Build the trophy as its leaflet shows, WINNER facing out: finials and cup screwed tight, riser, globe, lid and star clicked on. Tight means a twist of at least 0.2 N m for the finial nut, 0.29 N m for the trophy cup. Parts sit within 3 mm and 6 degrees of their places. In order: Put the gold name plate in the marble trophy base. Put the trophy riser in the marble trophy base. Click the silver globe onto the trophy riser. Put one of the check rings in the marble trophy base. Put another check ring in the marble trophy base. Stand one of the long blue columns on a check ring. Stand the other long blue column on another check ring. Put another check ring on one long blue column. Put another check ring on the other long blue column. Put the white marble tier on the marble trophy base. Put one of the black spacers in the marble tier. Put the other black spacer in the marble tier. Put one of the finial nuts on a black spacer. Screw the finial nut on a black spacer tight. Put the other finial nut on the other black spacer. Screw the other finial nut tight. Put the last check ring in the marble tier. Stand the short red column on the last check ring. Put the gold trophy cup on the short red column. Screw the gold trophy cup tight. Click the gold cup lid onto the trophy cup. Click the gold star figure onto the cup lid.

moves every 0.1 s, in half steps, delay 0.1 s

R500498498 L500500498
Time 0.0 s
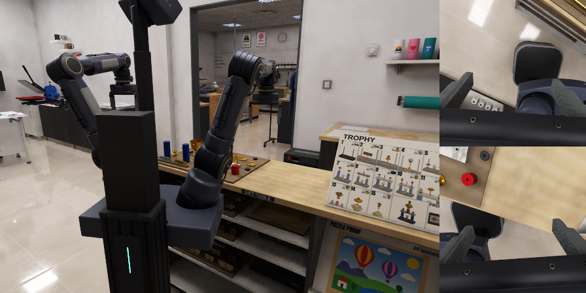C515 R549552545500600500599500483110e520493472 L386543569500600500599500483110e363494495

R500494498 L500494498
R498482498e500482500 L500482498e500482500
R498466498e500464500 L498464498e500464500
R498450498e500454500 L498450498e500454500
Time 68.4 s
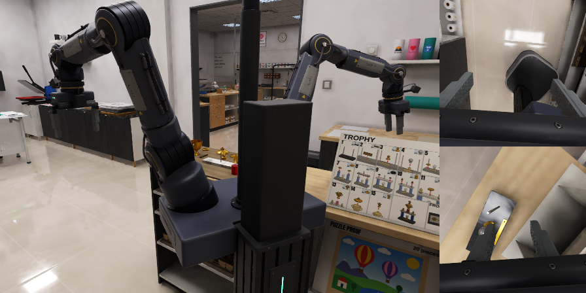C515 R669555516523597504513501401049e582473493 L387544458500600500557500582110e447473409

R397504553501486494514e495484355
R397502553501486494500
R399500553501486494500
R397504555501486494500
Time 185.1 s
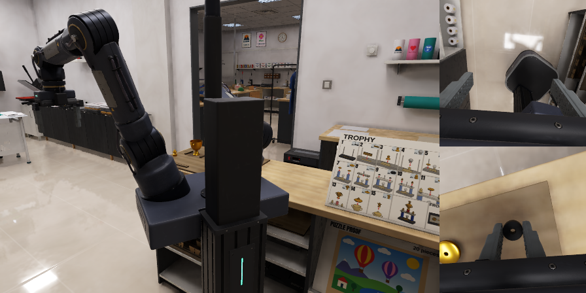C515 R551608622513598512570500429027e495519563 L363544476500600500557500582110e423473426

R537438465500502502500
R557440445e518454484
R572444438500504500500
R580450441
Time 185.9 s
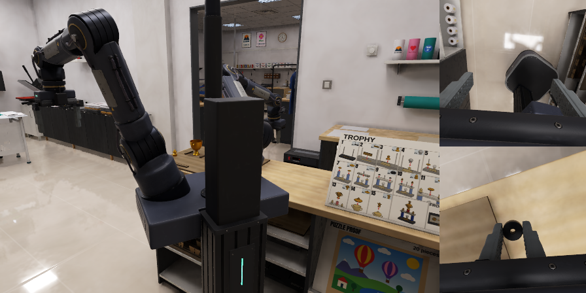C515 R577588602512599512568500426027e506502558 L363544475500600500557500582110e423473426

R584464433500502500500e553472491
R582464435500504500500
R584466435
R586466434498504498500
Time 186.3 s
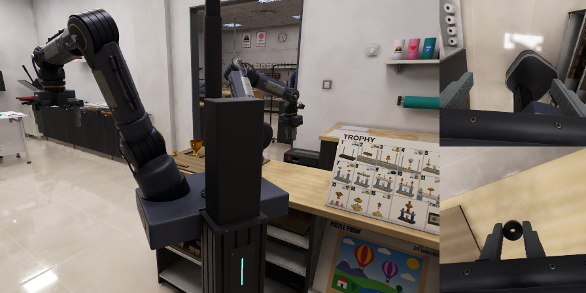C515 R594581589512599512566501425027e517496556 L363544475500600500557500582110e423473426

R586464434e559484491
R586462434500504500500e561486489
R587460432e566486486
R589458430500504500500e570488482
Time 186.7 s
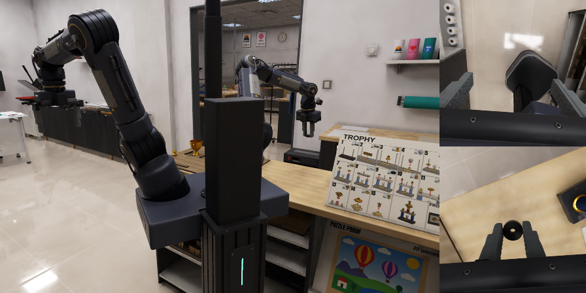C515 R612573575513599511564500423027e530492553 L363544476500600500557500582110e423473427

R591460430e572492482
R588462434500504498500e572496482
R582462435e568500482
R578462433500504500500
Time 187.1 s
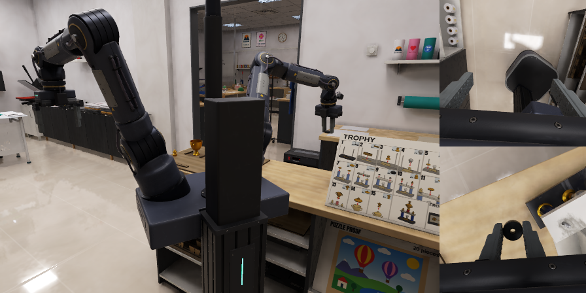C515 R631565561513598511562500422027e545490550 L363544475500600500557500582110e423473427

R578468435500504500500
R584470433
R591472430500504498500e584526482
R587476432e584534482
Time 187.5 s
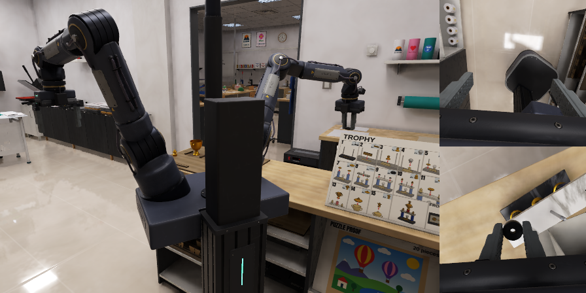C515 R650558546513599510560500420027e564493544 L363544475500600500557500582110e423473427

R589486432500504500500e588542478
R588496434e591546470
R589512430500504498500e592554464
R580528435e582556461
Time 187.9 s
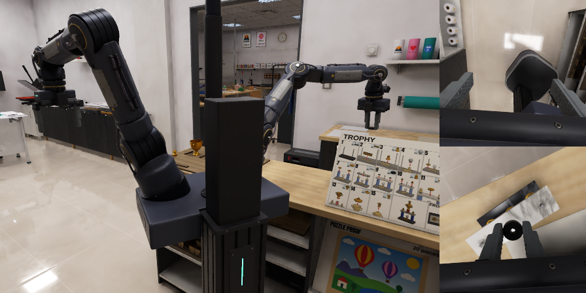C515 R668557533513599510559500419027e583503539 L363544475500600500557500582110e423473427

R557548449502502498500e561550473
R531562469
R511558487500502498500
R502542496
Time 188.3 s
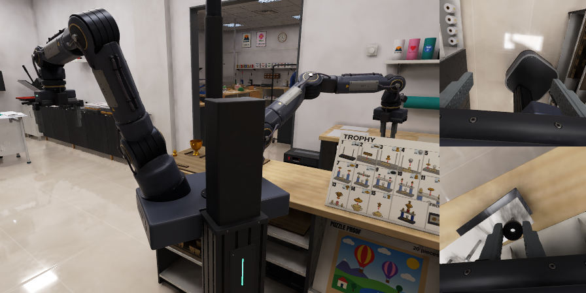C515 R677567526514598511558501419027e592510535 L363544475500600500557500582110e423473427

R498522500
hold
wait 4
R496498500
hold
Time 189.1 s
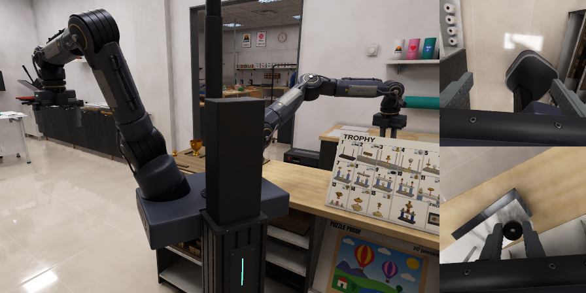C515 R677571526514598510558500418027e592512536 L363544475500600500557500582110e423473427

hold
hold
R500502500
R500506502
R500508504
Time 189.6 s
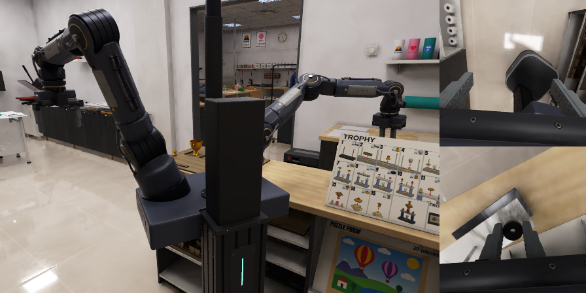C515 R677572526514598510558500418027e592512536 L363544475500600500557500582110e423473427

R500508502
R498508500
R498508500
hold
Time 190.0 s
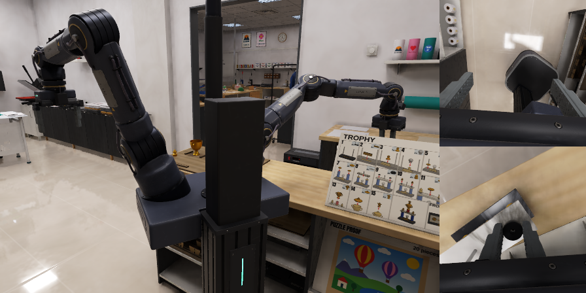C515 R677574526514598510558500418027e592512537 L363544475500600500557500582110e423473427

hold
hold
R500508500
R500518500
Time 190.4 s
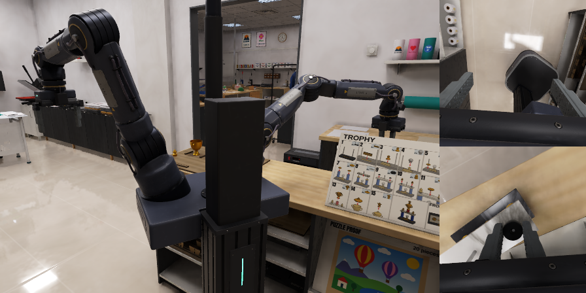C515 R677574526514598510558500418027e592513537 L363544475500600500557500582110e423473427

R498522498
R498518498
R498510500
hold
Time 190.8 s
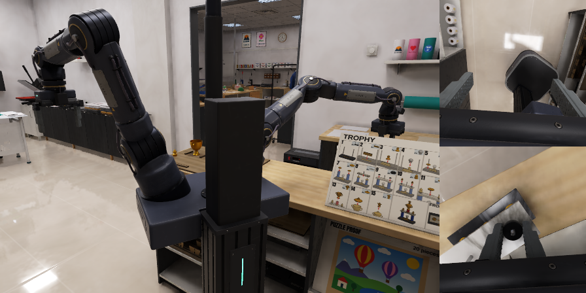C515 R677579526514598510558500418027e593514538 L363544475500600500557500582110e423473427

hold
R498500498502500500514
R498500498502500500512
hold
hold
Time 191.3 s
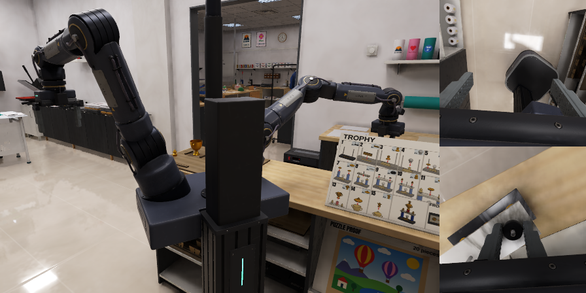C515 R677579526514598511558501418036e593514537 L363544475500600500557500582110e423473427

R500494500
R498472502
R494444503
R482416504498500502500e482468496
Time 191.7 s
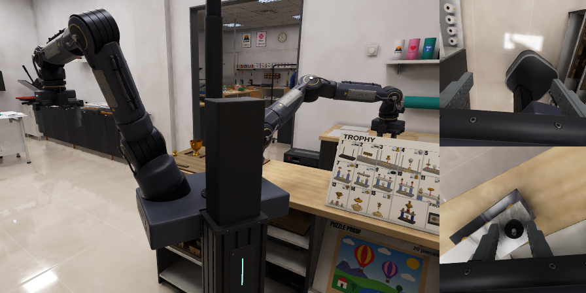C515 R677575527514598511558501418039e592513537 L363544475500600500557500582110e423473427

R465404509498498502500e470460501
R444410521498496502500
R423432529
R406464536498498504500
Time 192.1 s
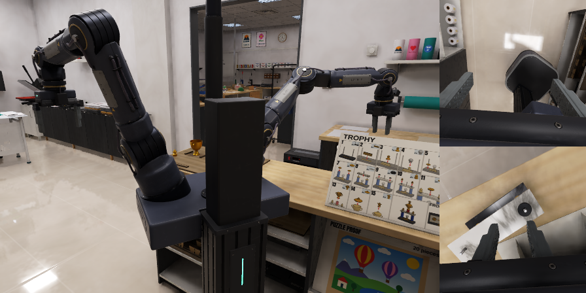C515 R668558530513599510559500419039e586505537 L363544475500600500557500582110e423473427

R396494535498496504500
R395516533498496504500e406448520
R397528531498496504503
R399536531498498504500
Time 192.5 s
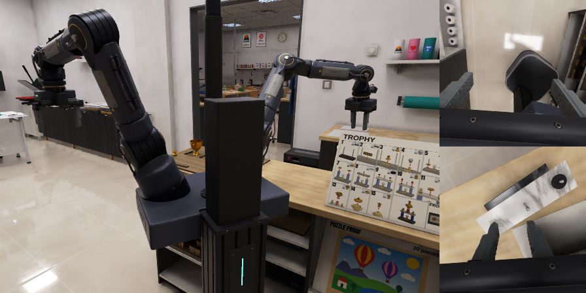C515 R648557537511599509560500420039e566491541 L363544475500600500557500582110e423473426

R399542531498498504500e419474509
R401544533498496504500e422486517
R402544539498496504500e424496521
R404542539498496504500
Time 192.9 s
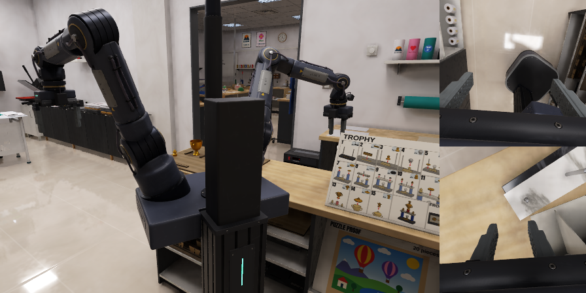C515 R627566544509599508562500422042e549486543 L363544475500600500557500582110e423473427

R408538536498496504500
R407538534498496504500
R405540534498498504500
R405540530498498504500e424514515
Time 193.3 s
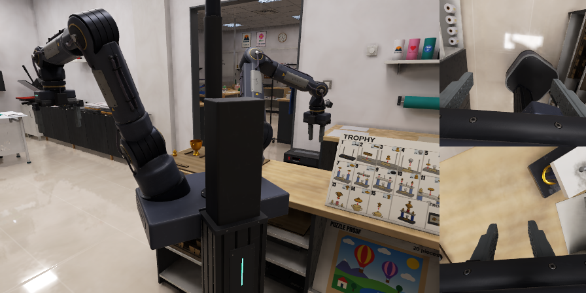C515 R608574552507600506564500423042e533486546 L363544475500600500557500582110e423473427

R405540530498498504500
R405540530498496504500
R407538532498496504500
R407538534498496504500
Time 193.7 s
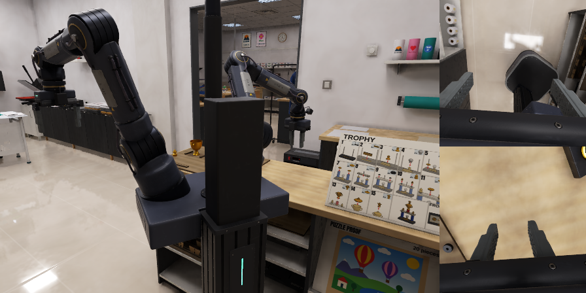C515 R588583558505600505566500425042e518488548 L363544475500600500557500582110e423473427

R400540537498496504500e424524497
R400540537498496504500e424528495
R404540536e430528492
R411540534498498504500e441524489
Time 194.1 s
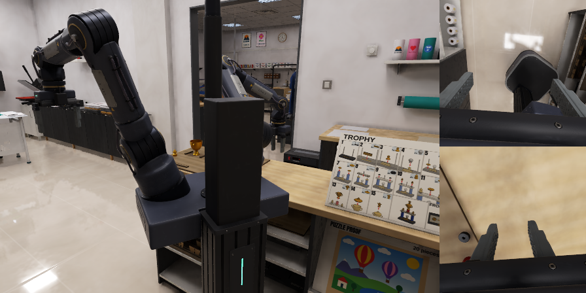C515 R567591566503600503568500426042e502493548 L362544475500600500557500582110e423473427

R411544532498496504500e445526489
R407546532e445530489
R407546532500496504500e445530487
R413546528e453532490
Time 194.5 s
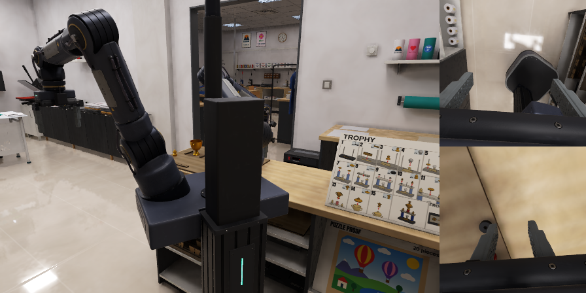C515 R548601573501600501569500428042e489499545 L363544476500600500557500582110e423473427

R428546524500498502500
R452542516
R477536506500500502500
R494522501
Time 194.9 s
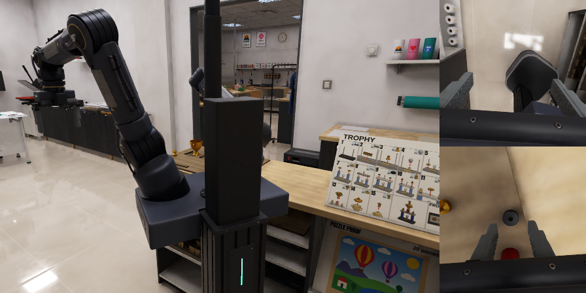C515 R535611577500600500570500428042e481506544 L362544475500600500557500582110e423473427

R500508500
hold
hold
hold
hold
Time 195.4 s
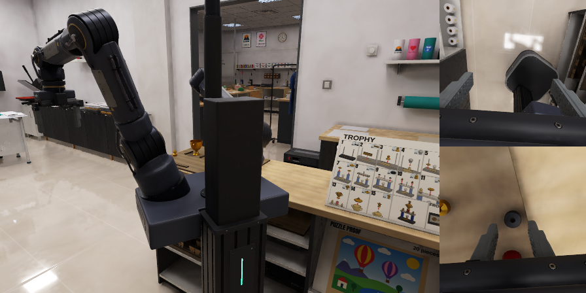C515 R534612578500600500570500428042e481506545 L362544475500600500557500582110e423473426

R504500498
hold
R504500498
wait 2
R500516500
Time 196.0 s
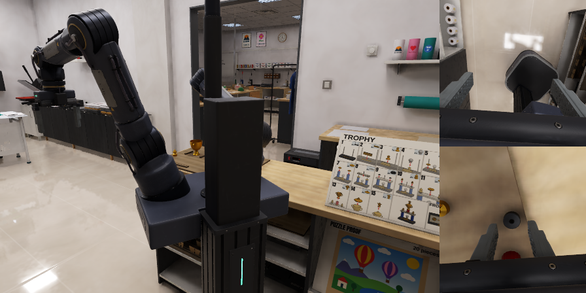C515 R535612577500600500570500428042e481506545 L362544475500600500557500582110e423473427

R498532500
R500536500e498524518
R500528498
R500516498
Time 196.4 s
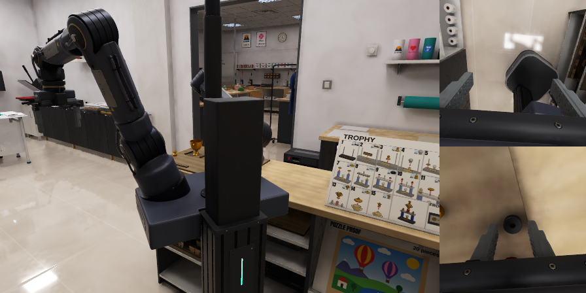C515 R535617578500600500570500428042e482509548 L362544475500600500557500582110e423473427

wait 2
R502498498500500500460
R502498498500500500460
R502498498500500500460
hold
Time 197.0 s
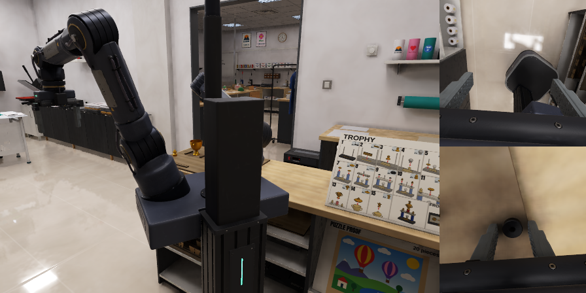C515 R535619578500600500570500428042e482511549 L362544475500600500557500582110e423473426

R500500498500500500460
hold
R500496500
R502474500
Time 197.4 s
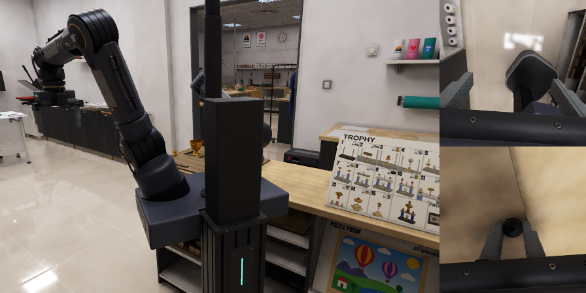C515 R534619577500600500570500428027e481511549 L362544475500600500557500582110e423473426

R502450498
R502444498
R502456500e496482480
R504476500e495496491
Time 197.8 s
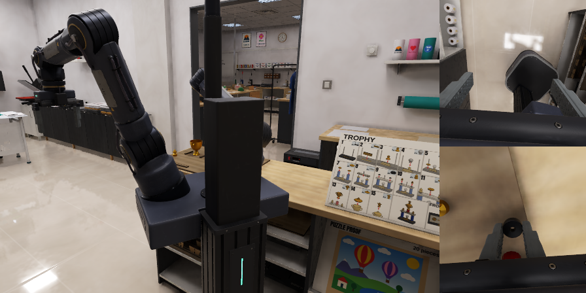C515 R534611577500600501570500428027e481506544 L362544475500600500557500582110e423473426

hold
hold
hold
hold
R519480492
